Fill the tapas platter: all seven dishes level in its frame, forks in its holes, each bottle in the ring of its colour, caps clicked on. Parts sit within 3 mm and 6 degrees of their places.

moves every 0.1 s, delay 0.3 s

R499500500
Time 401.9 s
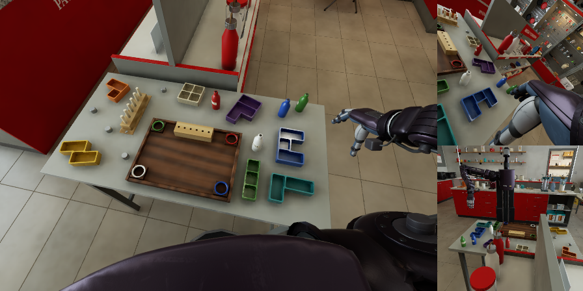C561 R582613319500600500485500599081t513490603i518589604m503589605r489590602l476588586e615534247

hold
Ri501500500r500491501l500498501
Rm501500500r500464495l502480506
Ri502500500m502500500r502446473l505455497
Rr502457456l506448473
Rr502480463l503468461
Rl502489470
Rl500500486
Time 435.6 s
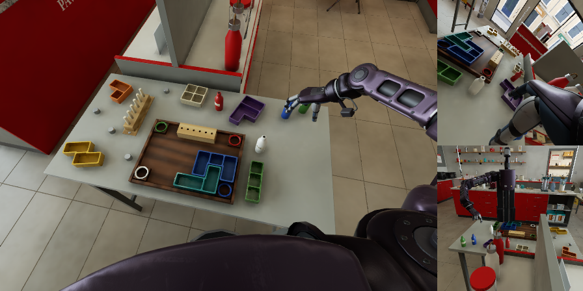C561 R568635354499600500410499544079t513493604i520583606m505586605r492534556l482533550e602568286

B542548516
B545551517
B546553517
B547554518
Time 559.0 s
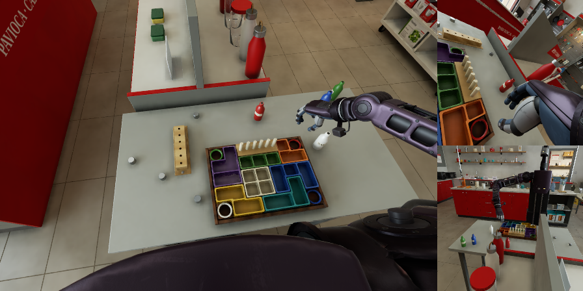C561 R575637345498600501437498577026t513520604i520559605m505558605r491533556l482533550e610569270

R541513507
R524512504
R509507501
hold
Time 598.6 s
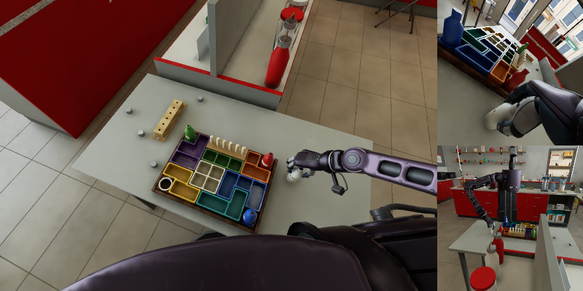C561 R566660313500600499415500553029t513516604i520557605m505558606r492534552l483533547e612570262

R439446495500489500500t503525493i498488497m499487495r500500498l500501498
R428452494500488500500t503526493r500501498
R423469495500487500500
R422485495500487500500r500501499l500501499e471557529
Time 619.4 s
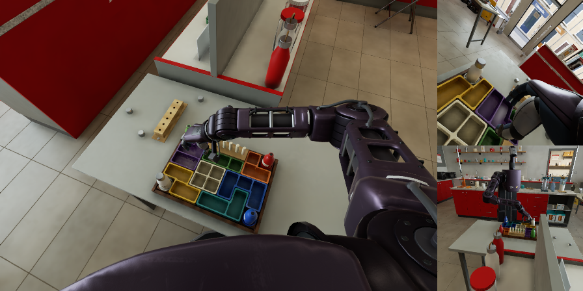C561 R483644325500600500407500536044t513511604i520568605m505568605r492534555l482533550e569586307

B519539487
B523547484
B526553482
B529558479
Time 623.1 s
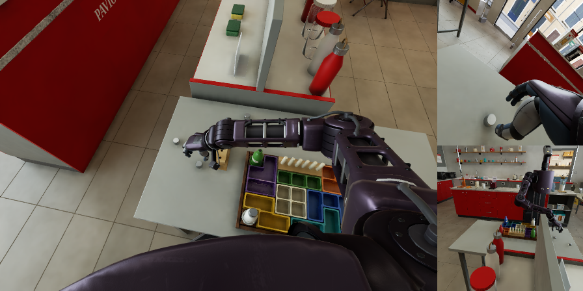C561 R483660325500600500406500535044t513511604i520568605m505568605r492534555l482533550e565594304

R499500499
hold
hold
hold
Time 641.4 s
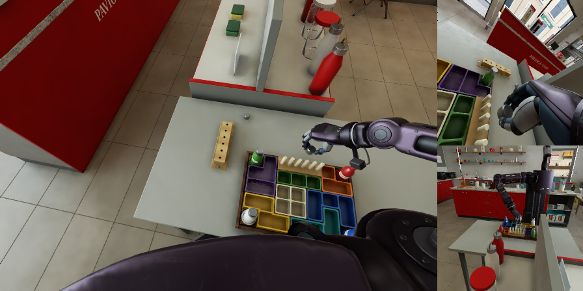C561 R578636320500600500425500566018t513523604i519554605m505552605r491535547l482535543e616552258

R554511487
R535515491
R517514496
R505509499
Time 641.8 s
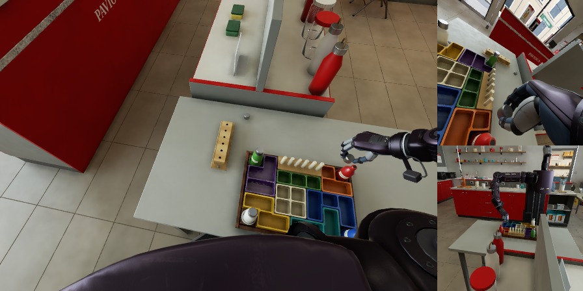C561 R601637315499600500425499566018t513523604i519554605m505552605r491535547l482535543e616549252

hold
hold
hold
R499502500
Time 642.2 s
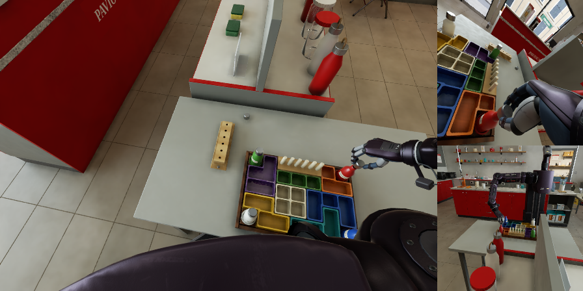C561 R608642313499600500425499566018t513523604i519554605m505552605r491535547l482535543e616551254

R498505499
R498508499500500501500
R498509499
R499508500
R499506500
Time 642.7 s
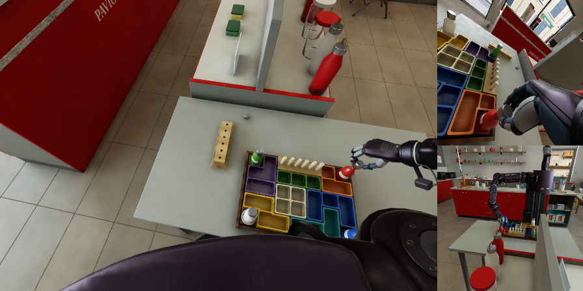C561 R608643313500600500425499566018t513523604i519554605m505552605r491535547l482535543e616552255

R499503500
Rt500518494i499489496r500501500
hold
hold
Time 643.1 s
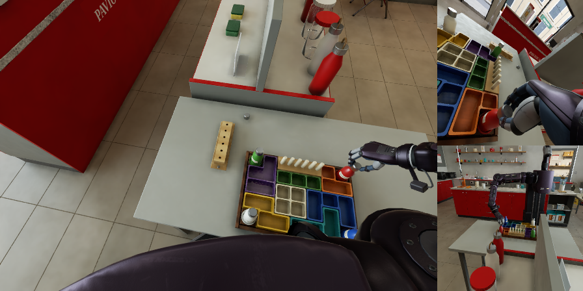C561 R608646312498600500425499566018t513523604i519554605m505552605r491535547l482535543e616553257

hold
hold
Rt503518495l500501499
R498499501
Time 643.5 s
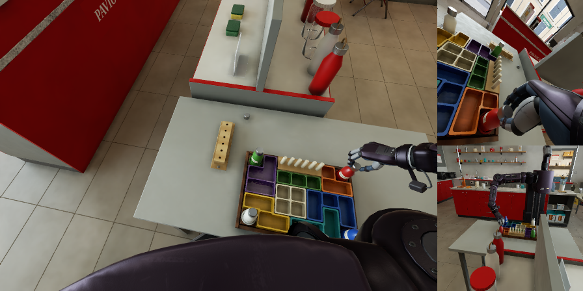C561 R608647313499600500425499566017t511523604i520553605m505552605r491536547l482535543e616554257

hold
hold
hold
R499501500
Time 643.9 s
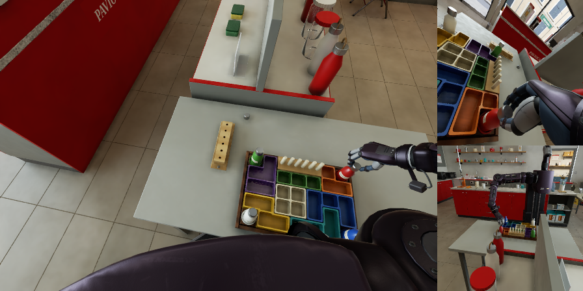C561 R608647313499600500425499566017t511523604i520553605m505552605r491536547l482535543e616554257

R499503500t503519494
R499505500
R499506500
R499505500
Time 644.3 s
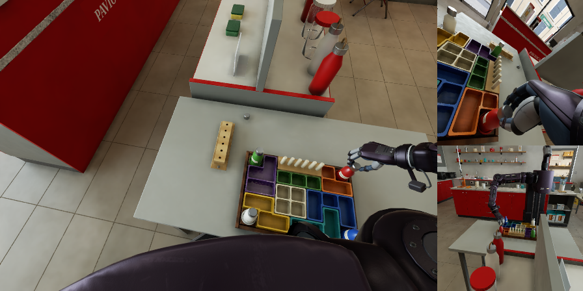C561 R608647313499600500425499566017t511523604i520553605m505552605r491536547l482536542e616554257

R498503499
hold
R499502499
hold
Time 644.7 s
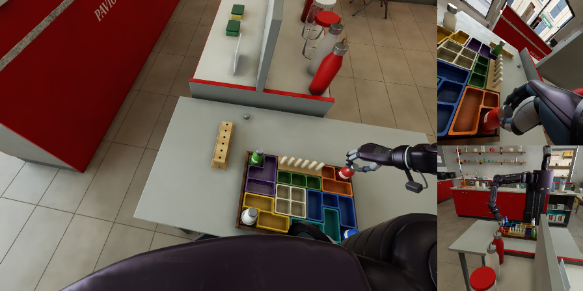C561 R608649313499600501425499566017t511523604i520553605m505552605r491536547l482536542e616556258

Rt504519494
hold
R499500499
R499498499
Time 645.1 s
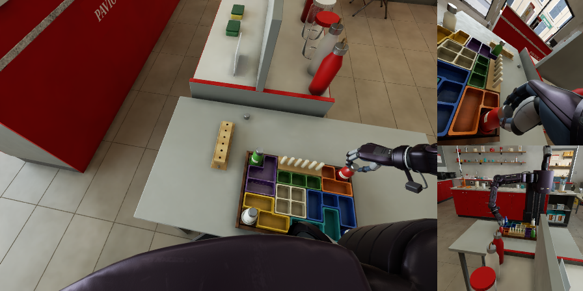C561 R608649313499600501425499566017t512523604i520553605m505552605r491536547l482536542e616556258

R499496499
R498493500
R498492500
hold
hold
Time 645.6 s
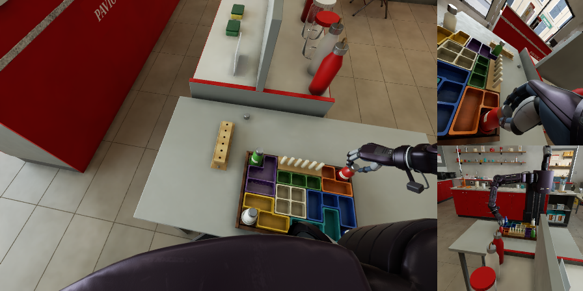C561 R608648313499600500425499566017t513523604i520553605m505552605r491536547l482536542e616556256

hold
hold
R499501500
R499503500
R499504500
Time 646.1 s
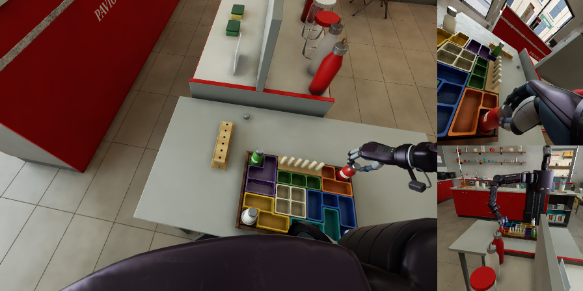C561 R608647313499600500425499566017t513523604i520553605m505552605r491536547l482536542e616556255

R499504500
Rm500494498
hold
hold
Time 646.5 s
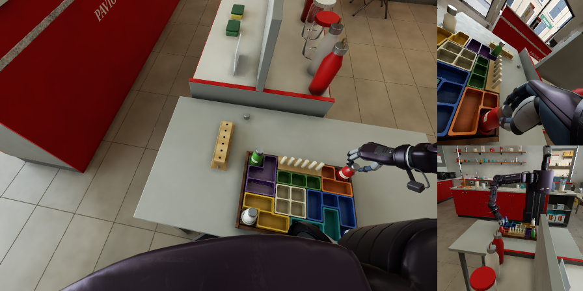C561 R608648313498600500425499566017t513523604i520553605m505552605r491536547l482536542e616556256

Rt501510498i499494499m500496499
Rt500499500i500499500m500499500
Rt500498500i500502500m500502500
Rt500496500i500504500m500504500
Rt500491500i500511500m500513500r500500501l500499501
Rt500489500i500513500m500515500r500500503l501497503
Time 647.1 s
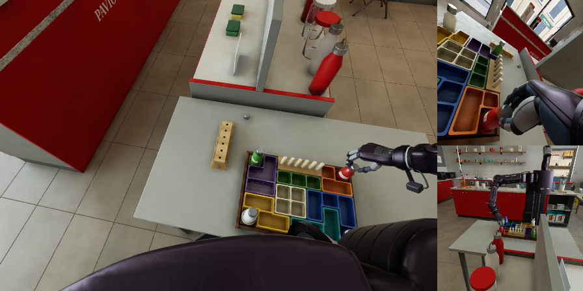C561 R608649313498600500425499566020t513521605i520554605m505552605r491536547l482536542e616556257

Rt500493500i500509500m500511500r500498505l500499503
Rr500499503l501499505
Rr500499504
Rm501500500r500499504l501499503
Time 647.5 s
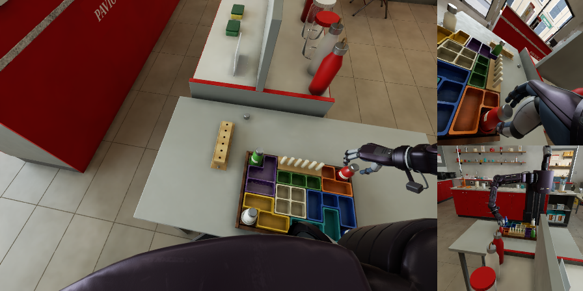C561 R608649313499600500425499566041t513512605i520566605m505566605r491536549l482534544e616556257

Rr500499503l500499502
hold
Rr500500501l500500501
hold
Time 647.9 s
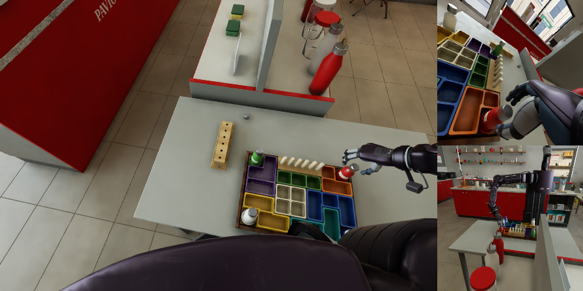C561 R608649313499600500425499566045t513511605i520568605m505568605r491534554l482533549e616556257

hold
R498491500
R496483501
R490475507500502500500
R481474515500504500500
R466481530500509500500
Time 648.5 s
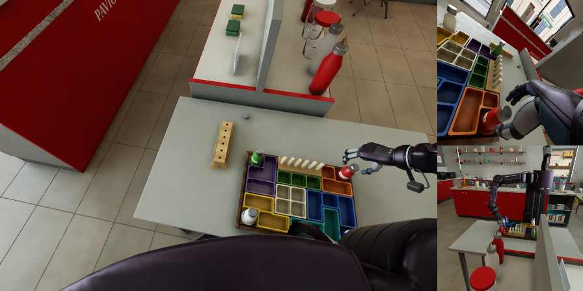C561 R608647313499600500425499566045t513511605i520568605m506568605r492534556l482533550e616556256

R454492541500512499500
R446498548500514499500
R446499547500514500500
R447499545500513501500
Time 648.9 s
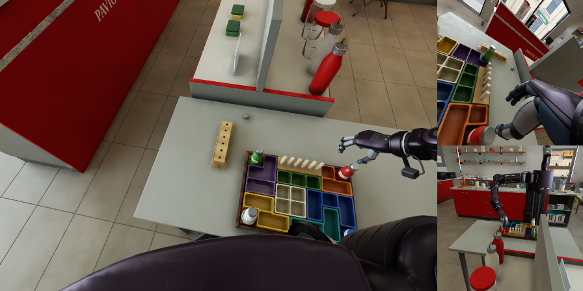C561 R599639321499600500430499571045t513511605i520568605m506568605r492534556l482533550e616555253

R450498543500512500500
R449499543500513500500e481510545
R446499546501514500500
R444502548501515500500
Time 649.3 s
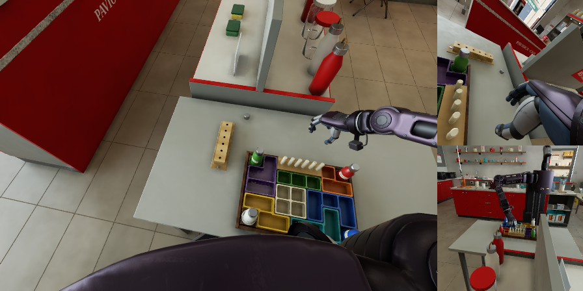C561 R580639338499600500443500582045t513511605i520568605m506568605r492534556l482533550e613555268

R444504550501516499500
R444514550500516499500
R443530551500516499500
R446544548500515500500e433539545
